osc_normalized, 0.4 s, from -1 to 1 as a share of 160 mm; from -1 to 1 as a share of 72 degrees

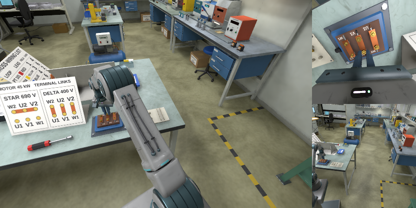R 684 54 75, 1 0 -100, 51 86 1, 12. Base. Camera -5 108 722, 63 -38 -68, -51 -86 0

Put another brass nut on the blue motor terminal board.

[-0.012, -0.009, -0.001, 0.003, 0.003, -0.697, 1.00, 0.000, 0.000, 0.000]
